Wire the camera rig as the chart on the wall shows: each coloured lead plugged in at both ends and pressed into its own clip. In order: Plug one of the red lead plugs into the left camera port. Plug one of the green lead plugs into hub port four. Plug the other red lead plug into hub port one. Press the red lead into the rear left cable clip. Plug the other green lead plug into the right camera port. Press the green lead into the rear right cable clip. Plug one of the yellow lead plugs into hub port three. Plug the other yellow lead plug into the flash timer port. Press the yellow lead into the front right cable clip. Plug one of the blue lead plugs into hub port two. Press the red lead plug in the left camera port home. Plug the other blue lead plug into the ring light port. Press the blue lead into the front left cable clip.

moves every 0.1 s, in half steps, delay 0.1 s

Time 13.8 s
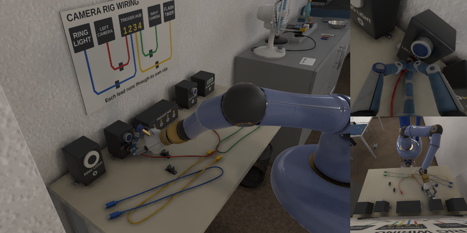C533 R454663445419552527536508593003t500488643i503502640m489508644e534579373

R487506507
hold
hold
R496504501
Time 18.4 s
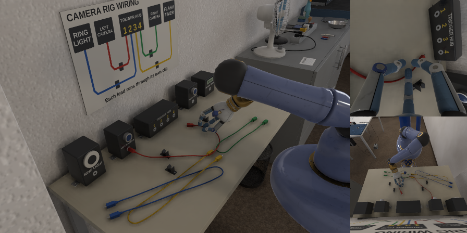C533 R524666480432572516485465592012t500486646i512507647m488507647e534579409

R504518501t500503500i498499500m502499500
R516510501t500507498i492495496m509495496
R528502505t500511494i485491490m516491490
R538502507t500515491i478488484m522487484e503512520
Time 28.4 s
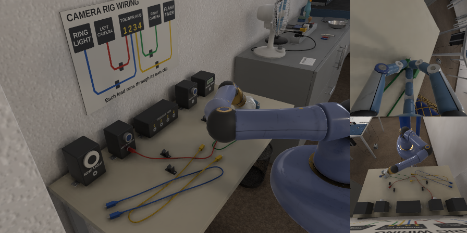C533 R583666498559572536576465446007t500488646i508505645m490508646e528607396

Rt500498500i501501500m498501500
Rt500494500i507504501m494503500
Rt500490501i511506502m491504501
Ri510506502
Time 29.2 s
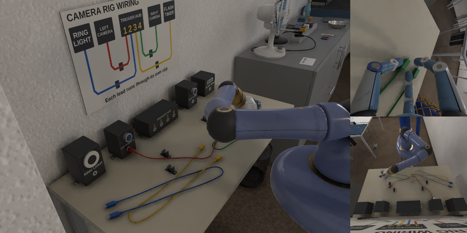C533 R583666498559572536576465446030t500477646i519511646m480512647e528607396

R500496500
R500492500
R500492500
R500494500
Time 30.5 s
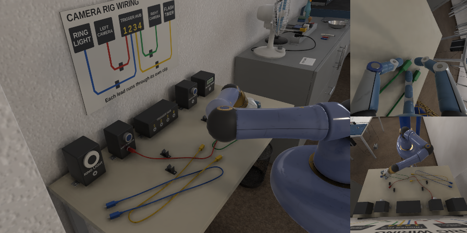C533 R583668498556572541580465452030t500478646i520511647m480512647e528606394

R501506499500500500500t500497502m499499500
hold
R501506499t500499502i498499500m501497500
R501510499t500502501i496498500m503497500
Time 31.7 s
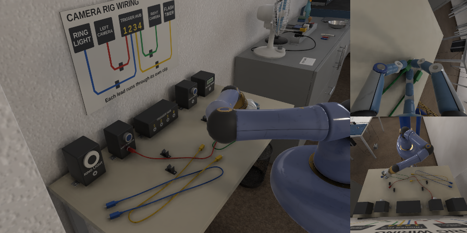C533 R582669498556572542581465453011t500488645i511506645m488510646e528606394

R503492500t500510495i488493493m515488490
R501480499t500511495m516487490
R500470500t500510496i494497498m513489492
R500466500t500508497i500500501m510490494
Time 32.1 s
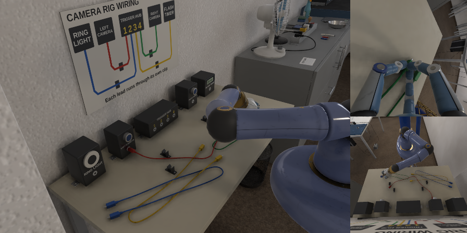C533 R583667498556572542581465453005t500488644i504502641m489509645e528605394

R500468500t500507496i501501501e500490497
R500480500t500506497i503502502m507491495
Rt500505497i504502502m506491495
R501500501m505491496
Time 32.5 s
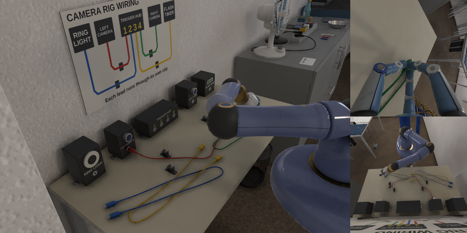C533 R583661498556572542581465453006t500488645i505503642m489509646e528602393

Rt500504498i499500500m504492497
Rt500502499i501501501m501494499
Rt500503499m502494498
R496496501500498500500m502495498
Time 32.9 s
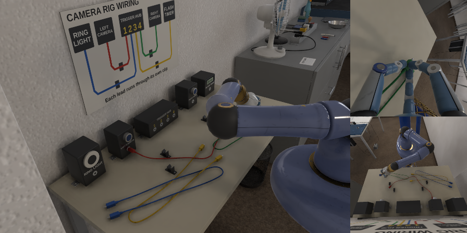C533 R583661498556572542581465453008t500487645i507504643m488509646e528602393

R482482510500490500500
R465468522501478499500
R448458530501466499500
R435456537501456499500
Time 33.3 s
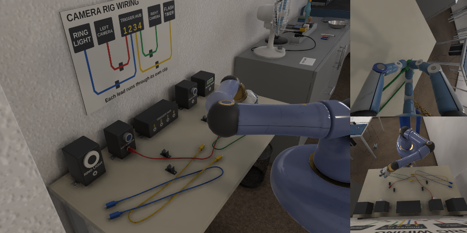C533 R579658500553571546584465459010t500486646i508505644m487508646e528599392

R428464542501448499500t500503498i501500500m502496498
R426474542503444500500m503496498e514422505
R424484535503442500500t500504498i499500499m504495497e524404515
R424494526503442500500t500506497i496498498m506493496e543372536
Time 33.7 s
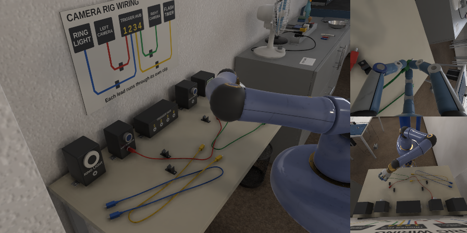C533 R564650509534571562593464490010t500486645i509505644m487508646e530586392

R435500512503448500500t500508496i493496496m509492494e576336566
R446502498503456500500t500510495i492495495m511491493e619320602
R445496488503458500500t500511494i493496495m512490492e636346613
R426490484503448503500i496498498e627394599
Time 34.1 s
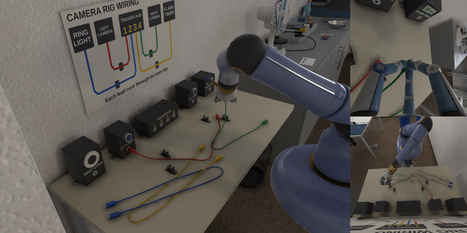C533 R551651512511569571589462523005t500487645i504502641m488509645e544556404

R419496474503442503500t500510495i498499499
R419500468503440503500
R420504464501440504500
R419508460500440503500
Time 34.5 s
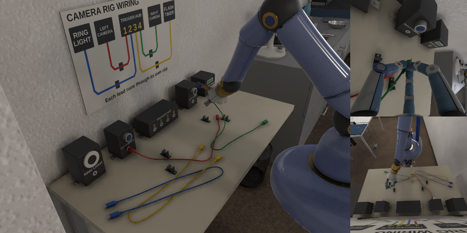C533 R534649507482567572574461554004t500488644i503502641m489509645e564541421

R419510460500442503500
R415518461500444503500i499499500m510488493
R416528466497448503500
R426544478499458501500t500509496i500499500
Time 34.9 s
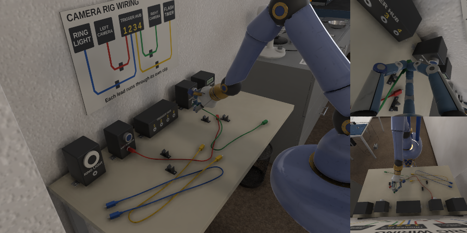C533 R515651499453565560547460579004t500488644i503502641m489509645e572541430

R443556492499470501500m509488493
R466556503499484501500t500508496
R485548507497494500500i501500501m508488494
R496530504t500507496i502501501m507489494
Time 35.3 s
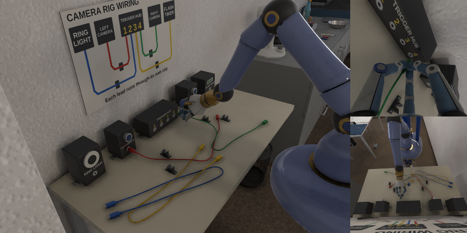C533 R501659496440564549528460587004t500488645i503502641m489509645e570549440

Rt500506497i504502502m505490496
Rt500502499i504503502m501494498
Rt500502499i504503502m501495499
hold
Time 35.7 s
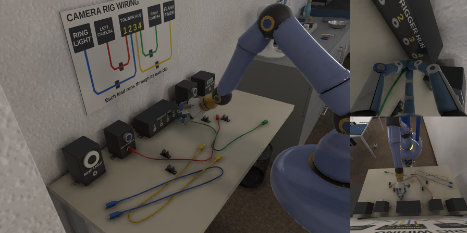C533 R501663497440565548528461588007t500487645i506503643m488509646e569552442

Rm503495498
Rt500504499i499500500m504494498
Rt500504498m505494497
R499500501501500501500
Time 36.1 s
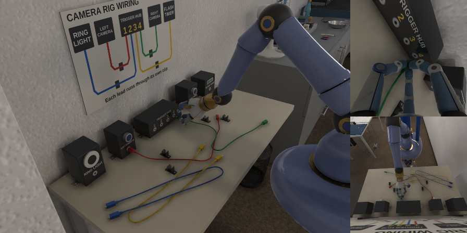C533 R501663497440565547528461588010t500487645i508505644m487508646e569552442

R494498503504500507500m504495497
R493496504507500510500
R492498506504500507500i501500500m503495498
R492500506
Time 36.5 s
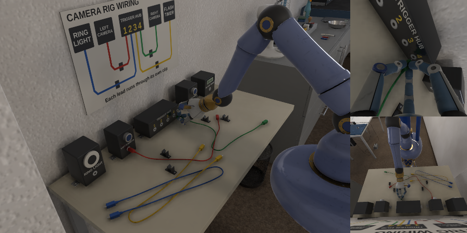C533 R500663498438561549529460587009t500487645i507505644m488508646e569553443

R493500504
R494500503
R494500503
R494500503i499499500m505495498
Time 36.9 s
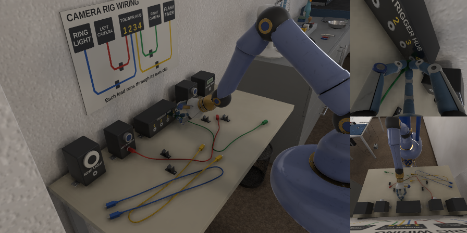C533 R498663499437560550530460587009t500487645i508505644m487508646e568555443

Rt500505498i498499499m506495497
Rt500506498i497498499m507494496
R497500503t500507497i496498498m508493495
Rt500507497i496498498m509492495
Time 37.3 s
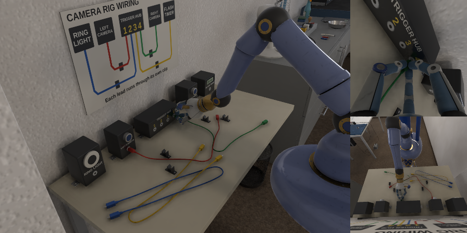C533 R498663499437560549530460587008t500487645i507504643m487508646e568555443

Ri497498498m509492495
Rt500508496m509492494
Ri498499498m510491494
R494500503t500509495i497498498m511491493
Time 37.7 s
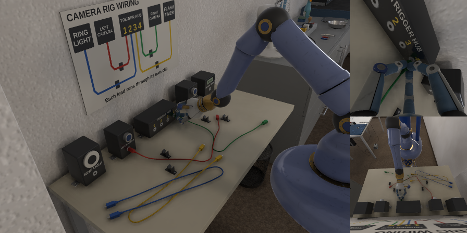C533 R498663499437560549530460587005t500488645i503502642m488509646e568555443

R493502504t500510495m511490493
R493502504i496498498m512490492
R492502506t500511495i496497497m513489492
hold
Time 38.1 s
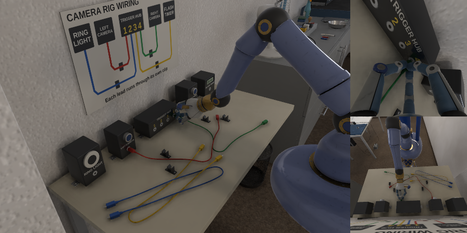C533 R498663499437560550530460587004t500488645i503502641m489509646e568555444

Rt500511494
hold
hold
R494504503t500507497i498498499m509492495
Rt500502499i499499500m503498499
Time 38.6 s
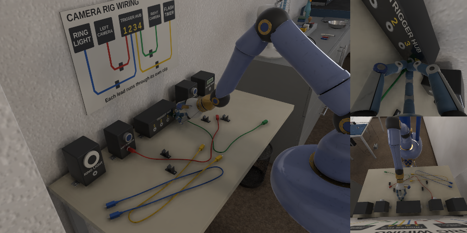C533 R497663499437560550530460587004t500488644i503502641m489509646e568555444

R500508500t500499500i501500500m499500500
R507510496501500501500t500499500i501501500m499501500
R511514491t500498500i502501500m498501500
R517514489501500501500t500498500i502501500
